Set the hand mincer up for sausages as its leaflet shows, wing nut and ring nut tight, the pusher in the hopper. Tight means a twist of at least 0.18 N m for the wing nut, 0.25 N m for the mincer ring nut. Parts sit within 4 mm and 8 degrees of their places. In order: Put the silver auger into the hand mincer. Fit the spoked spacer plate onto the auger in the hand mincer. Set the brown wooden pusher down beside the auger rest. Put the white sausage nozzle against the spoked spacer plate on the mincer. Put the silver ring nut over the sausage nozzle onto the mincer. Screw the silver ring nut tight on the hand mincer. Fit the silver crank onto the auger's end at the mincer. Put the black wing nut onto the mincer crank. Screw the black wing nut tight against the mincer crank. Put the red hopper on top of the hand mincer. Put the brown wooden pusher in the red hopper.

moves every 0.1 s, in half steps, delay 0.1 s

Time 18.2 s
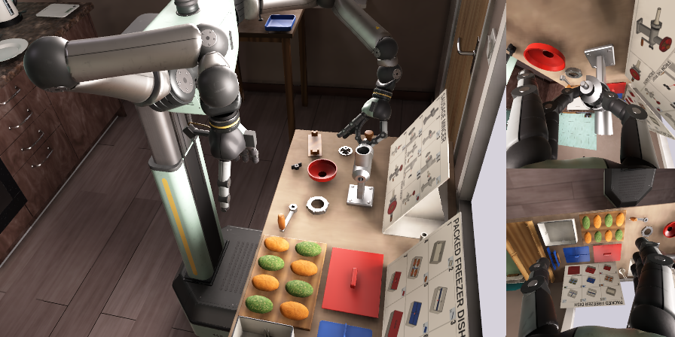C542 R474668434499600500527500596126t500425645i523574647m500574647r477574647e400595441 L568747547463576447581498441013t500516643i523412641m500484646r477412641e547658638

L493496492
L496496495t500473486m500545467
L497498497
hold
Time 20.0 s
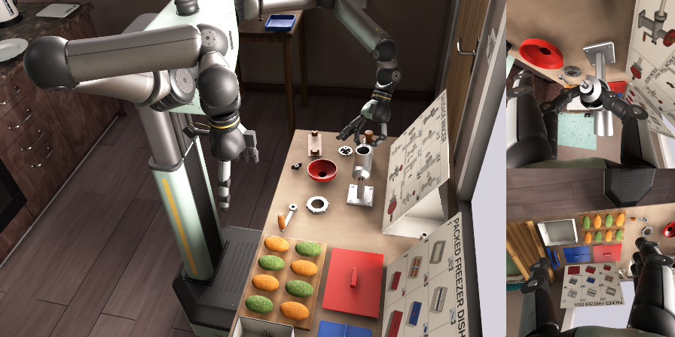C542 R474668434500600500527500596126t500425645i523574647m500574647r477574647e400595441 L567747545463576446581497441018t500517644i523412640m500482647r477412640e548658637

Lt500505500i500499500m500496499r500499500
Lt500511501i500494496m500490500r500491494
Lt500515501i500488491m500487500r500492495
Lt500520501i500491494m500488500r500490492
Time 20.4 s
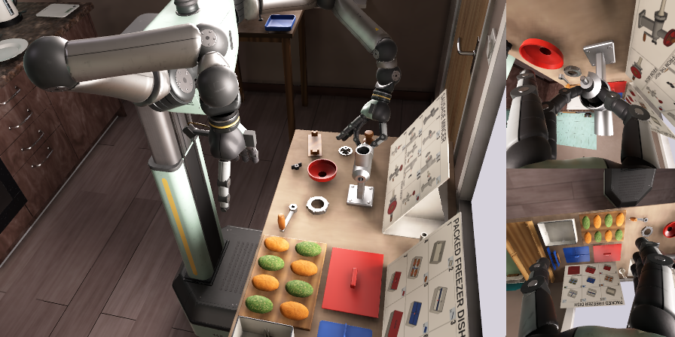C542 R474668434500600500527500596126t500425645i523574647m500574647r477574647e400595441 L567747545463576446581497441024t500520644i523412641m500479646r477412640e548658637

Lt500521501m500492500r500491492
Lt500522501i500496497
Lt500522501i500494495r500494495
Lt500523501i500494495
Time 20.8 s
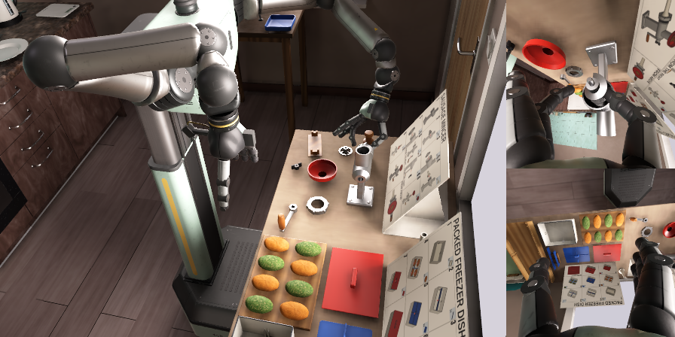C542 R474667434500600500527500596126t500425645i523574647m500574647r477574647e400595441 L566748546463576447581498441044t500528643i523404635m500467646r477401632e547658637

Lt500523501
L513498501498492499500t500524501
L517502510496484501500t500526501
L523502521496474501500t500526501i500499499
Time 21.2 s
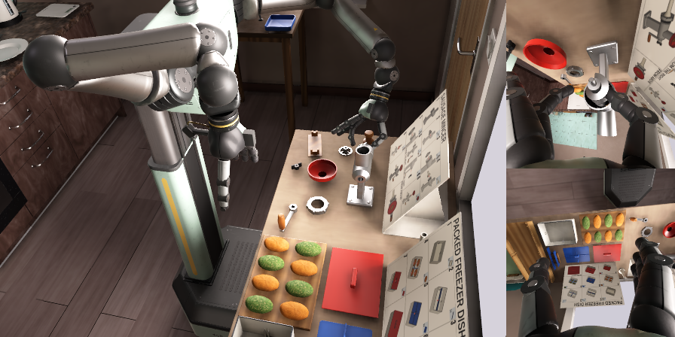C542 R474668434500600500527500596126t500425645i523574647m500574647r477574647e401595441 L565748547463575446581498442046t500531643i523398630m500467646r477397629e547659638

L512506528495472504500t500509500
L508506535493470504500t500490500
L506504534495470504500t500484500
L506504527495476504500
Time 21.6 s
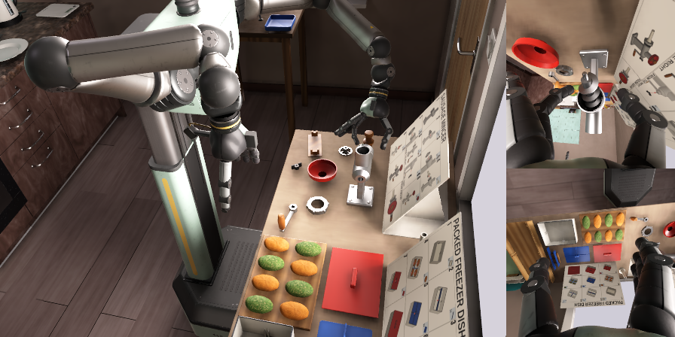C542 R475668433499600500527500596126t500425645i523574647m500574647r477574647e400595441 L570749552473573437592498460065t500549645i523399630m500466646r477397629e543663650

L506502519496484501500t500492500
L503502510498490501500
hold
hold
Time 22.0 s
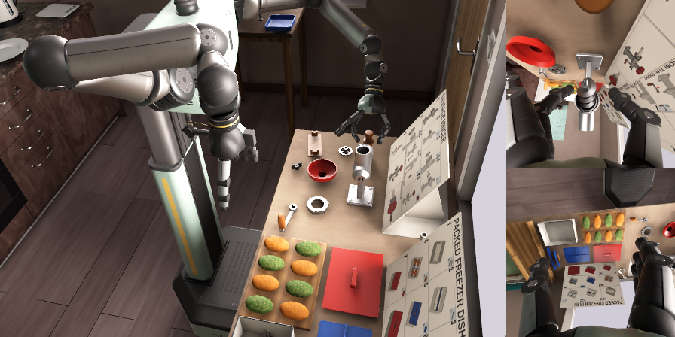C542 R474668434500600500527500596126t500425645i523574647m500574647r477574647e400595441 L572750556481571432596499473053t500537645i523399630m500466646r477397629e539665657

hold
hold
hold
L496504501t500497500m500503500
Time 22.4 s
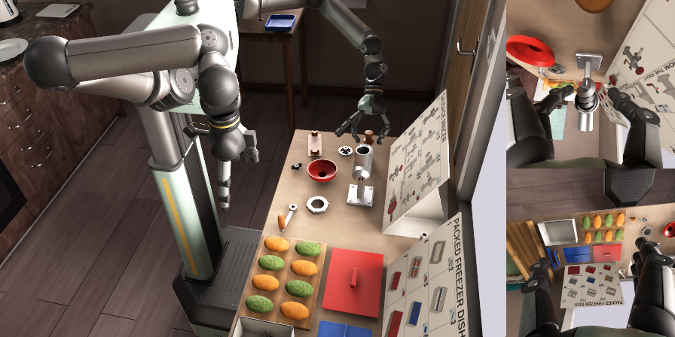C542 R474668434500600500527500596126t500425645i523574647m500574647r477574647e400595441 L572750556481571432596499473052t500536645i523399630m500466646r477397629e539665657

L492510500t500493500m500507500
L489516499t500490500m500510500
L487520498501500502500t500489500m500511500
L486516496t500496499i500499499m500506499
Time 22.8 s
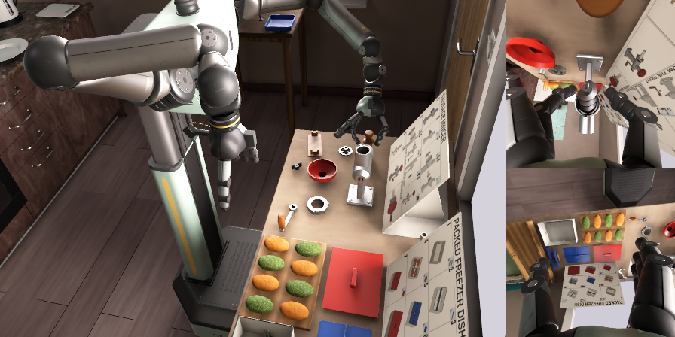C542 R474668434499600500527500596126t500425645i523574647m500574647r477574647e400595441 L570752556481571432596499473041t500531645i523399630m500472646r477397629e538666657

L490510495t500486496i500501501m500521493r500504504e505500490
L494504493t500498500i500499499m500501500r500499500
L496500493i500498498m500500501r500500499
Lt500490498i500501500m500512496r500501501
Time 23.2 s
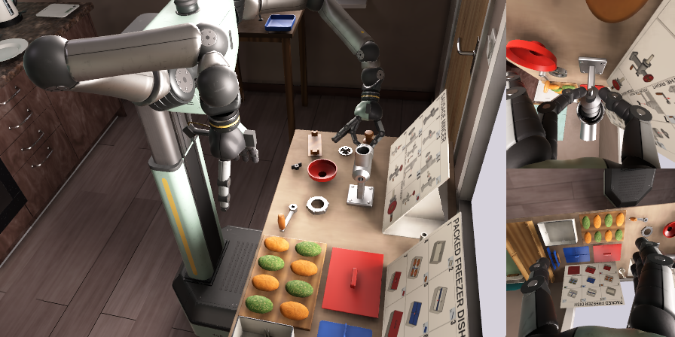C542 R474668434500600500527500596126t500425645i523574647m500574647r477574647e400595441 L569755554481571432596500473016t500520643i523399631m500487643r477399630e539667655

L498498499t500501501i500498498m500497502r500499499
Lt500501501i500496496m500494502r500496497
Li500497498r500497497
Lt500500501i500496497m500500501
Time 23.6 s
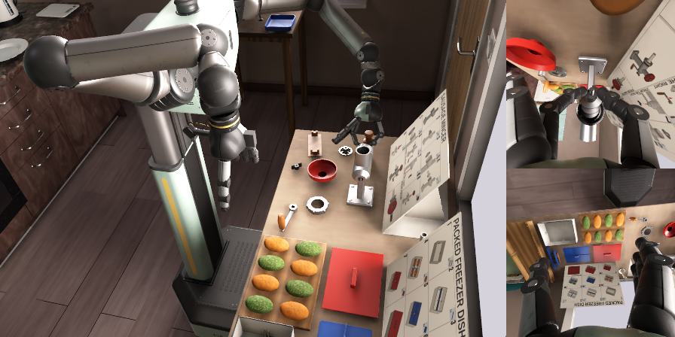C542 R474668434500600500527500596126t500425645i523574647m500574647r477574647e400595441 L568755553481571432596500473017t500520644i523401632m500485646r477399631e539667655

L499498502500502500500t500496500m500504500
hold
Lt500495500m500505500
Lt500496500m500504500
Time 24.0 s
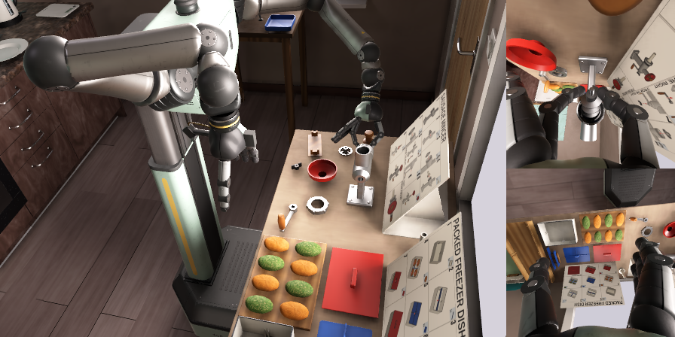C542 R474668434500600500527500596126t500425645i523574647m500574647r477574647e400595441 L568755553480571432596500472016t500518645i523399631m500485646r477397629e539667655

Lt500496500m500504500
Lt500496500m500505500
Lt500496500m500505500
Lt500496500m500505500
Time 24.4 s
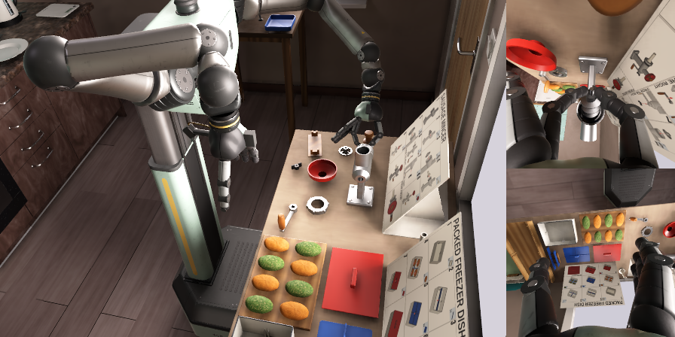C542 R474668434500600500527500596126t500425645i523574647m500574647r477574647e400595441 L568755553480571432596500472007t500514645i523399631m500490646r477397629e539667655

Lt500499500m500503499
Lt500496498i500501500m500507496r500503503
Lt500493497i500504503m500512494r500506505
L498500501t500492496i500506505m500512494r500506505
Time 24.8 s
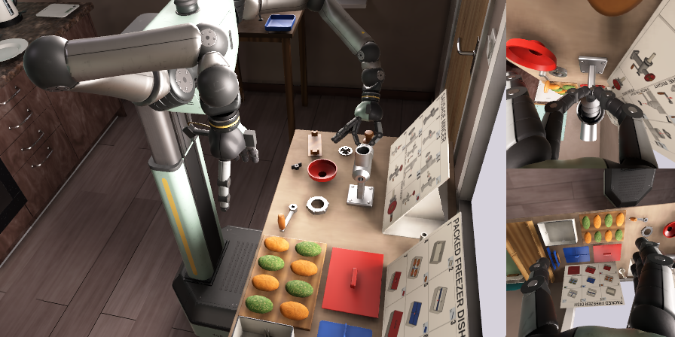C542 R474668434500600500527500596126t500425645i523574647m500574647r477574647e400595441 L568755553480571432596500472003t500513645i523403634m500492646r477400631e539667655

L498500501t500491497i500505504m500512495r500506505
L498500499i500504503r500506505
Lt500492497r500507505
Li500503502r500507505
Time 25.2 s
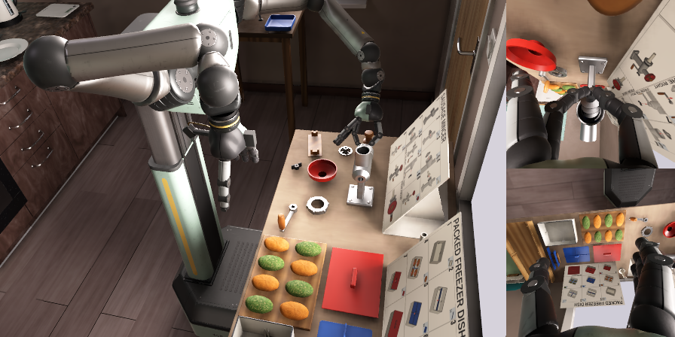C542 R474668434500600500527500596126t500425645i523574647m500574647r477574647e400595441 L569755553480571432596500472002t500512645i523408638m500492646r477406636e539667654

hold
Lr500505503
L498498501i500501501r500503502
L498494501
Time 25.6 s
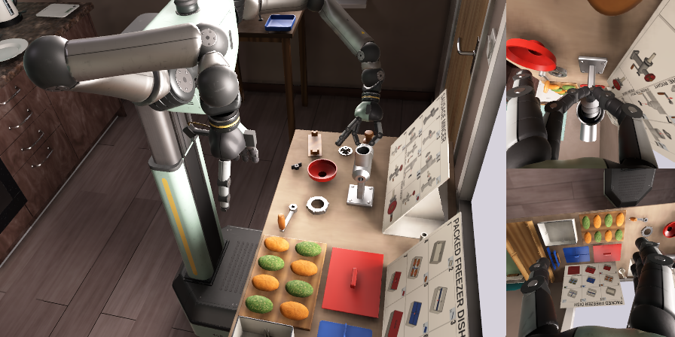C542 R474668434500600500527500596126t500425645i523574647m500574647r477574647e400595441 L568755553480571432596500472002t500512645i523411640m500492646r477413641e539667654

L500488500r500502501
L500486500r500501500
L500486500
L500486500t500493497m500510495r500502501
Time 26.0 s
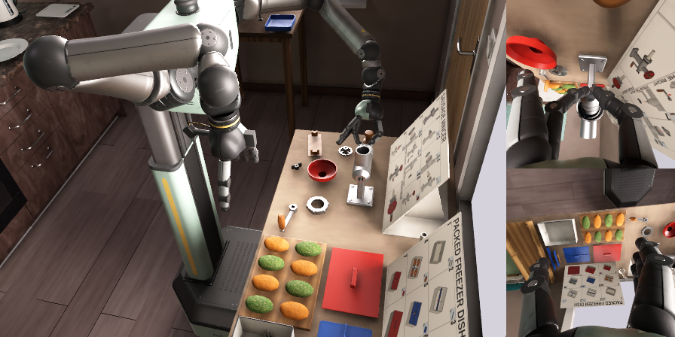C542 R474668434499600500527500596126t500425645i523574647m500574647r477574647e400595441 L569753553480571432596500472002t500512645i523412641m500492646r477415642e539666655

L501486502t500496498i500498499m500507497r500503502
L501488502t500497499i500496497m500505498r500502501
L501488502i500495497r500498499
L501488502r500497498
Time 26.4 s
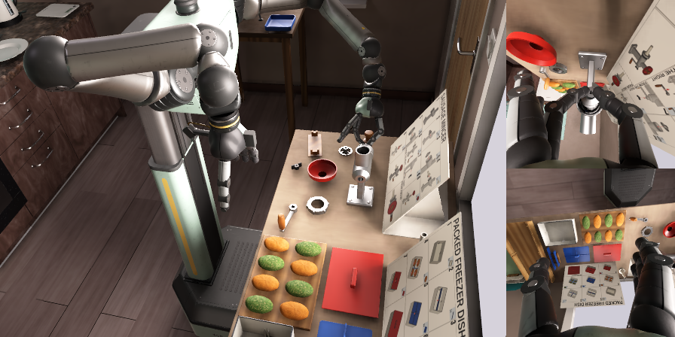C542 R474668434500600500527500596126t500425645i523574647m500574647r477574647e400595441 L569751553480571432596500472003t500512645i523411640m500491646r477417643e539665655

L500488500r500496498
L499490498i500498498r500497498
L498492494
L497494490t500495498i500497498m500507497r500499499
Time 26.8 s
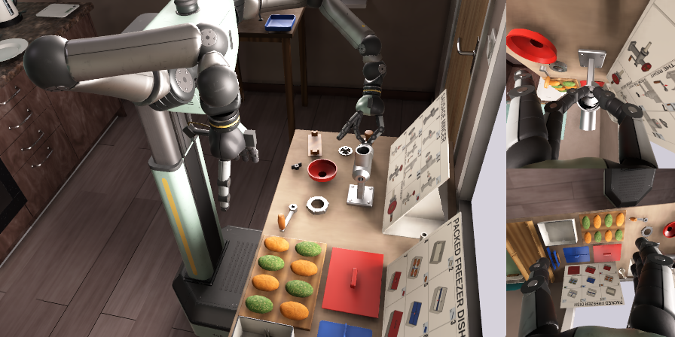C542 R474668434500600500527500596126t500425645i523574647m500574647r477574647e400595441 L569749553480571432596500472003t500512645i523409639m500491646r477413641e539664656

L496496487i500498498m500508497r500501500
L494498487t500496498i500497498m500505498r500502501
L495500489i500498498r500501500
L495500491i500501500m500505498r500499500
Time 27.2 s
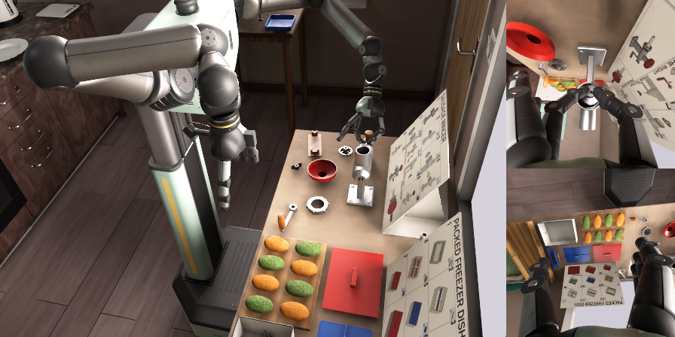C542 R474668434500600500527500596126t500425645i523574647m500574647r477574647e400595441 L569748550480571432596500472003t500512645i523407637m500492646r477414641e540664654

L495498491i500500499
L495498491m500506498
L495498491
L495498491i500495497r500500499
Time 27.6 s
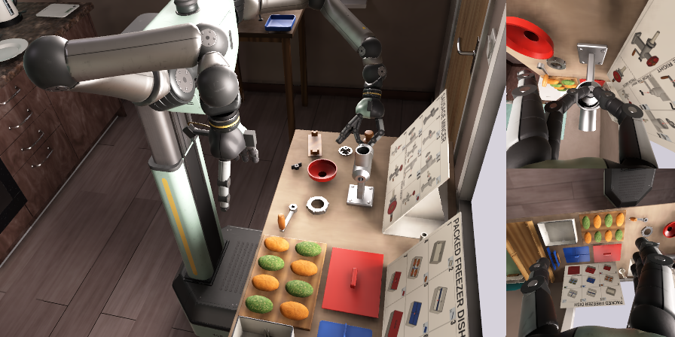C542 R474668434500600500527500596126t500425645i523574647m500574647r477574647e400595441 L568748548480571432596500472003t500512645i523411640m500492646r477412641e541665653

L495498491t500495498
L495498489i500497498m500507497r500501500
L496498493r500503502
Lt500495498i500501501m500509497r500504503
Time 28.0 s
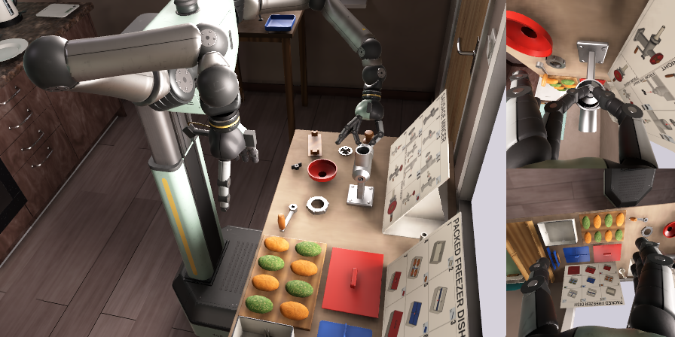C542 R474668434500600500527500596126t500425645i523574647m500574647r477574647e400595441 L567748546480571432596500472003t500512644i523407637m500491646r477413640e541665652

Lt500494497i500502502m500510496r500505503
Lt500493497i500503502m500511495r500505502
Lt500492497m500512495
L498498501t500493497r500503501
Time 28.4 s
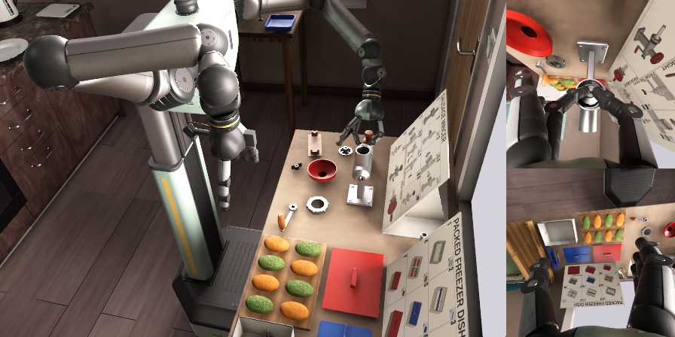C542 R474668434500600500527500596126t500425645i523574647m500574647r477574647e400595441 L567748546480571432596500472002t500511644i523411640m500492646r477419644e541665652

Lr500502501
Li500499499
hold
hold
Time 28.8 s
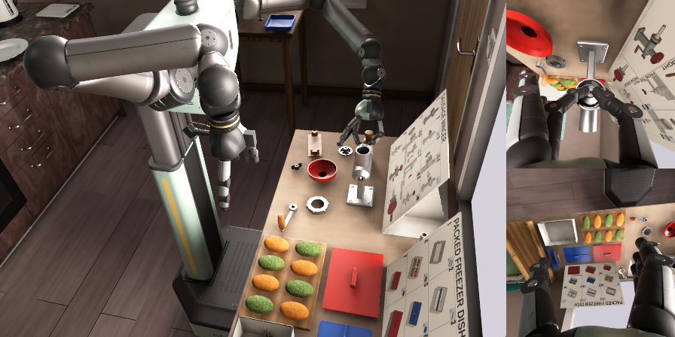C542 R474668434500600500527500596126t500425645i523574647m500574647r477574647e400595441 L567748546480571432596500472002t500511644i523414642m500492646r477422645e541665652

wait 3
Lt500495498i500497498m500509497
L499500498t500499499i500499499m500503499
L499500496t500501500i500499500m500499500
hold
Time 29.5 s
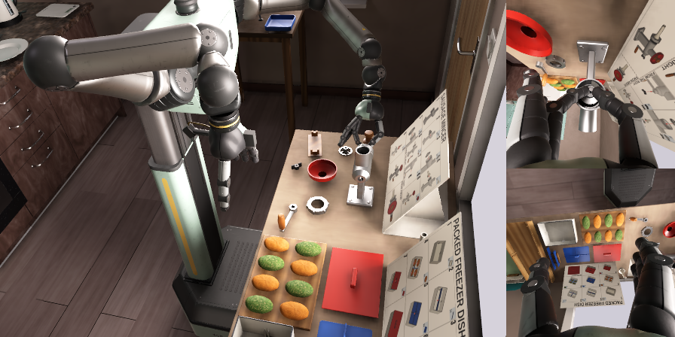C542 R474668434500600500527500596126t500425645i523574647m500574647r477574647e400595441 L567748546480571432596500472003t500512644i523418644m500491646r477422645e541665652

Lt500501500m500499500
L498500501t500501500m500499500
L499500504t500504500i500496498m500495500r500496498
L500498508t500506500i500491494m500493500r500488494
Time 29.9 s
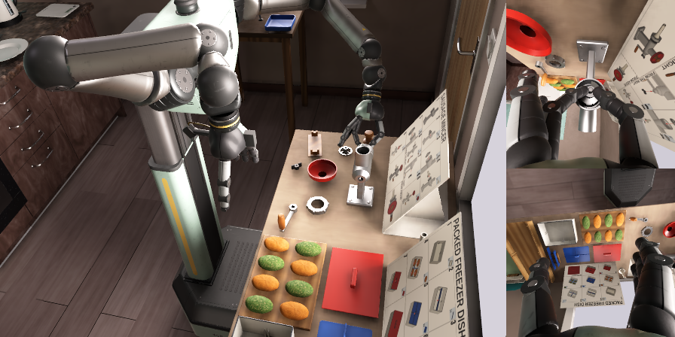C542 R474668434500600500527500596126t500425645i523574647m500574647r477574647e400595441 L568748546480571432596500472008t500514644i523414642m500488646r477421644e541665652

L502498514i500491494r500484491
L503498518i500488491r500485490
L504498520i500491493m500499500r500488491
L503498516i500496496r500491493
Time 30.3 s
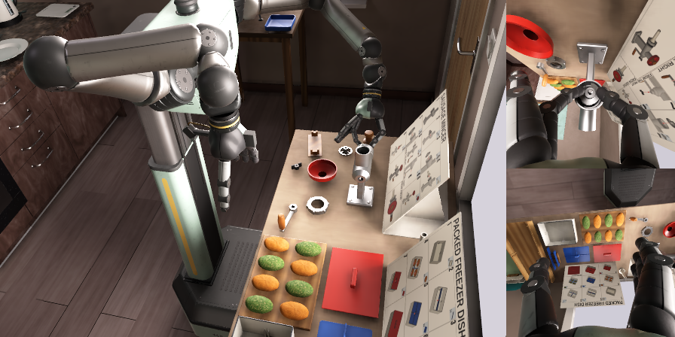C542 R474668434500600500527500596126t500425645i523574647m500574647r477574647e400595441 L568748549480571432596500472018t500518644i523404635m500483646r477405635e541665653

L501498512i500495496
L500498508
Lr500499499
L499500502i500498498
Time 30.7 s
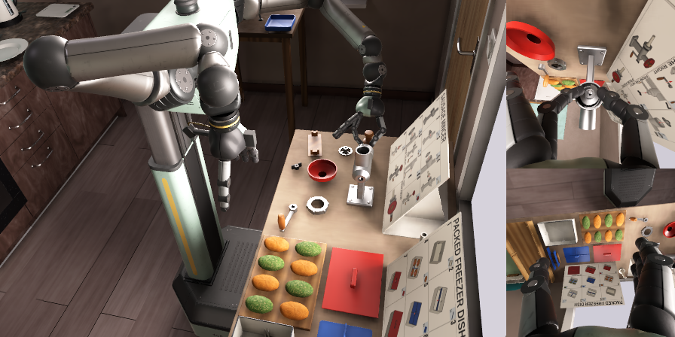C542 R474668434500600500527500596126t500425645i523574647m500574647r477574647e400595441 L569748551480571432596500472018t500519644i523398630m500483646r477398630e540664655

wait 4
L499496502
hold
hold
hold
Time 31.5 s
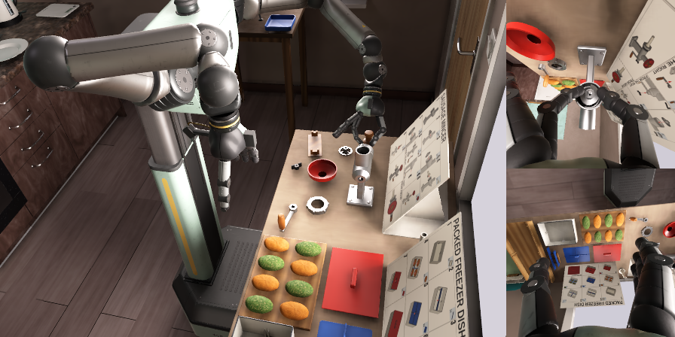C542 R474668434500600500527500596126t500425645i523574647m500574647r477574647e400595441 L569748551480571432596500472018t500519644i523397629m500483646r477398629e540664655

Lt500498500m500503500
L498498501t500496500m500504500
Lm500504500
L498500499500498500500t500496500m500504500
Lt500496500m500504500
Lm500504500
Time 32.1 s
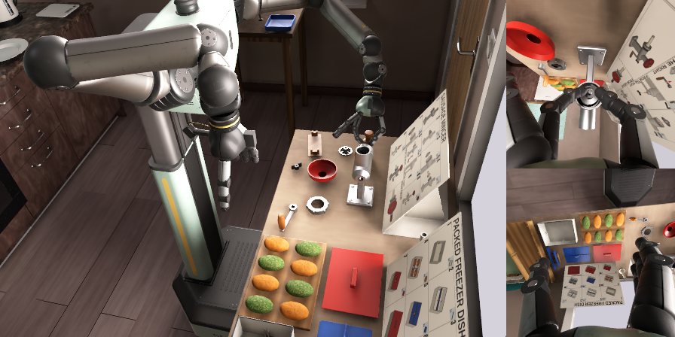C542 R474668434500600500527500596126t500425645i523574647m500574647r477574647e400595441 L569748551481571432596500473010t500515644i523397629m500487646r477398629e540664655

L498498499t500496500m500504500
L496498493m500504500
L495498491t500496500m500505500
L495496491
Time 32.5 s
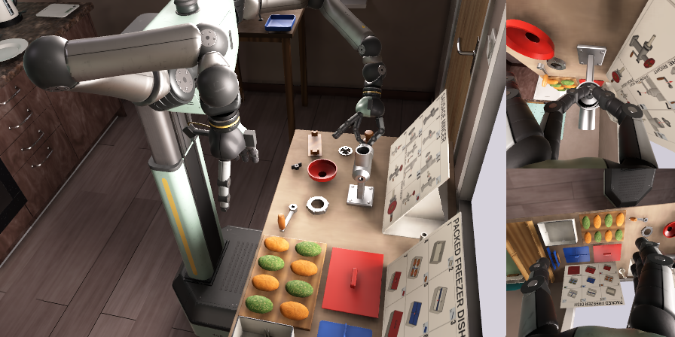C542 R474668434500600500527500596126t500425645i523574647m500574647r477574647e400595441 L569748550481571432596500473002t500511644i523397629m500492646r477398629e540665654

L493496492t500496500m500503500
L493498492t500500501m500501499
L493500492t500497499i500502502m500507497r500502502
L495500491t500495498i500506505m500510496r500506505
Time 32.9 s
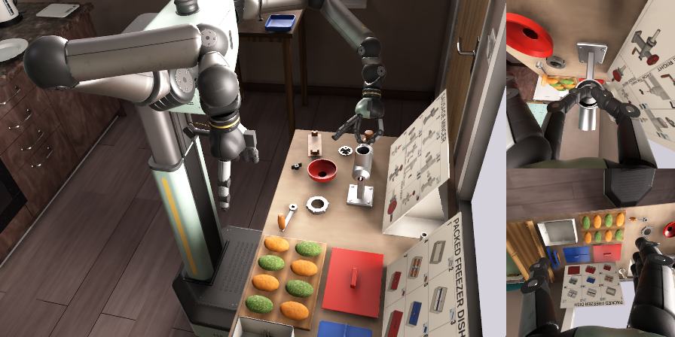C542 R474668434500600500527500596126t500425645i523574647m500574647r477574647e400595441 L568748548481571432596500473000t500509645i523397629m500494647r477398629e540665653

L495498491i500506505r500506505
L495498491t500496498i500506505m500507497r500506505
L495498491t500497499i500506505m500505498r500506505
L495498491i500506504
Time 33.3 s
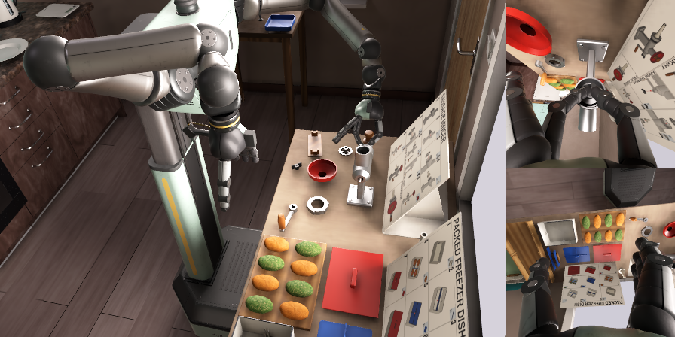C542 R474668434500600500527500596126t500425645i523574647m500574647r477574647e400595441 L567748545481571432596500473000t500509645i523404634m500495646r477404635e541665652

L495498489i500503502r500501501
L495498489m500506498r500498498
L495498491t500496498i500503501m500507497r500498498
L495498491t500495498i500504502m500508497r500500499
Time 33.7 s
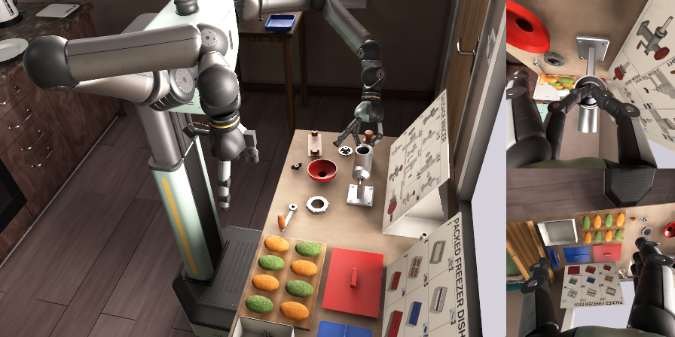C542 R474668434500600500527500596126t500425645i523574647m500574647r477574647e400595441 L567748543481571432596500473000t500509645i523408638m500495647r477406637e541666651

L495498491t500494498i500506503m500509496r500499499
L495498491t500494497i500505503m500510495r500499499
L499498502i500505503r500499499
L499498502i500505503r500499500
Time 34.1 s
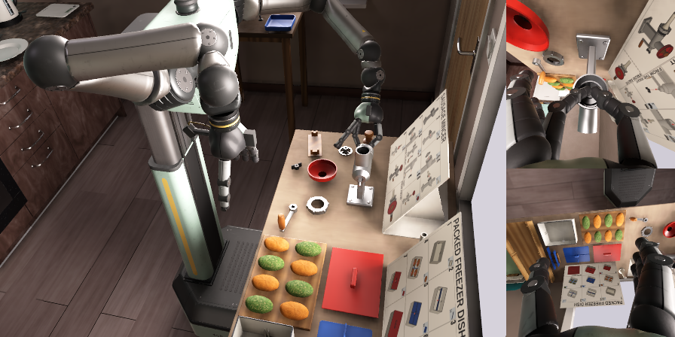C542 R474667434500600500527500596126t500425645i523574647m500574647r477574647e400595441 L566748542481571432596500473000t500509645i523414640m500495647r477411640e542666650

Li500505503
Li500505503r500498499
Lr500501500
Lr500501501
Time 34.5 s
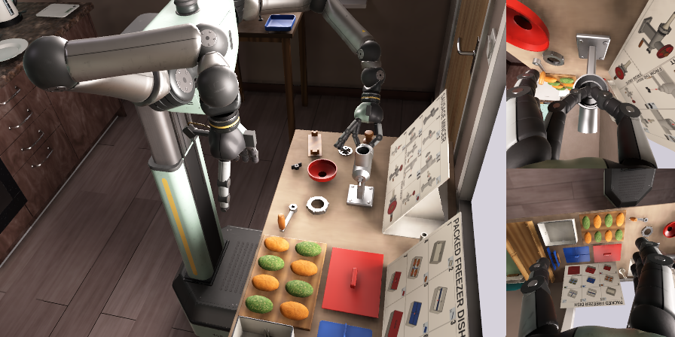C542 R474668434500600500527500596126t500425645i523574647m500574647r477574647e400595441 L566748542481571432596500473000t500509645i523420644m500496646r477411640e542666650

L500498506t500496498i500500499m500508496r500499499
L504498520t500504500i500490495m500497499r500495497
L505502532503492503500t500514500i500483490m500484500r500490493
L498506536511478509500t500518500i500484490m500480500r500484488
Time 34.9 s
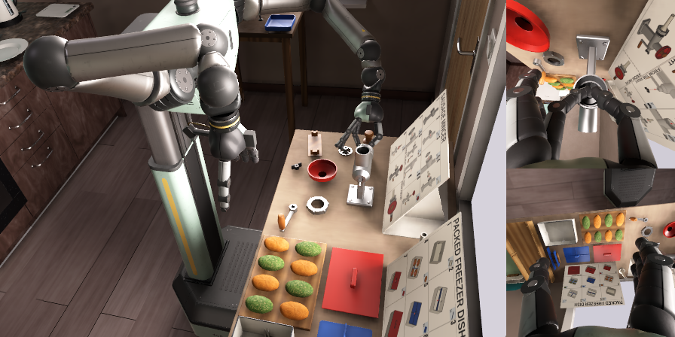C542 R474668434500600500527500596126t500425645i523574647m500574647r477574647e400595441 L567748544481571432596500473000t500510645i523419644m500495646r477413642e541666651

L488510539520462519500i500487491m500483501r500488490
L483514542529444529500i500490492
L479520543534432530500t500504500
L478522546535426527500r500498498
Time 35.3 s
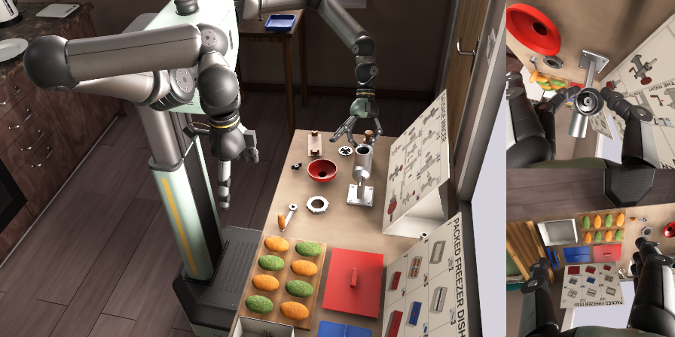C542 R474668434500600500527500596126t500425645i523574647m500574647r477574647e400595441 L565750552488578438599516502032t500526645i523401632m500476647r477402633e538666657

L480524547534424524500r500495495e496498507
L483526549533422520500e501496502
L484528553529420514500
L482530553528420509500
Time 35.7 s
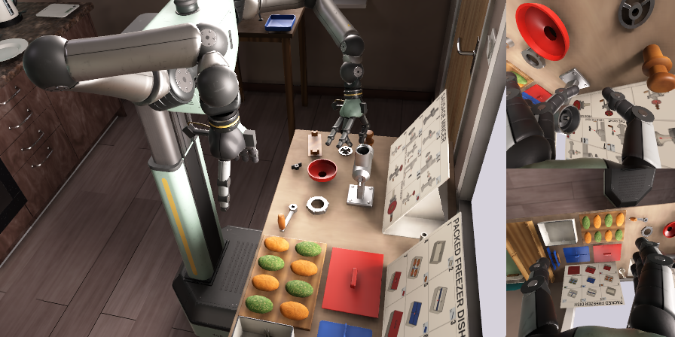C542 R474668434500600500527500596126t500425645i523574647m500574647r477574647e400594441 L562756563503590458576525560035t500527645i523398629m500475647r477403634e537666659

L485532554528418502500
L485534554524418497500
L485532550521424494500e516516462
L490524538517442493500
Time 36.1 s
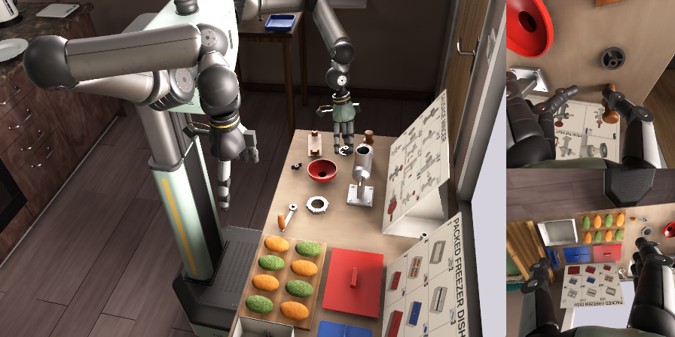C542 R474668434500600500527500596126t500425645i523574647m500574647r477574647e400595441 L559764575519597483525512596035t500527645i523398629m500475647r477402633e537670656

L494518529512458492500
L494514523509470495500
L494508514506480498500
L498502507
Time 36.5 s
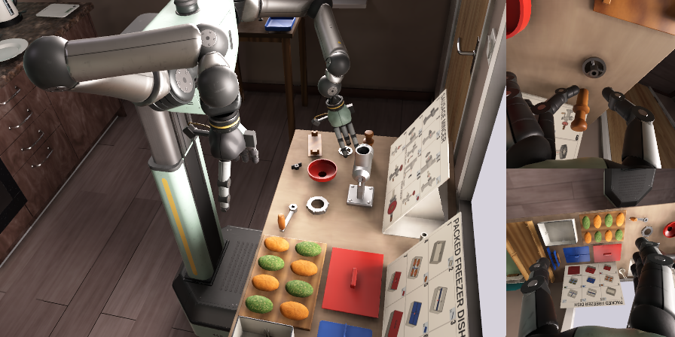C542 R474668434499600500527500596126t500425645i523574647m500574647r477574647e400595441 L557769582526597501491502600035t500527645i523398629m500475647r477402633e540673650

L499500502
hold
hold
L496510501502500499500
L494520500
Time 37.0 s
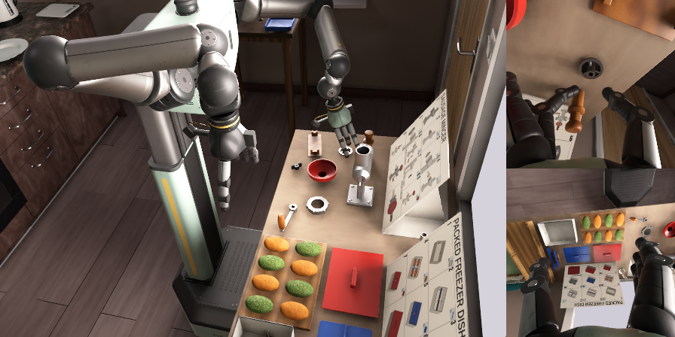C542 R474668434500600500527500596126t500425645i523574647m500574647r477574647e400595441 L557769583526597503487501599035t500527645i523398629m500475647r477402633e540674648

L494530500
L499536502
L499532502500500500500
L498522501
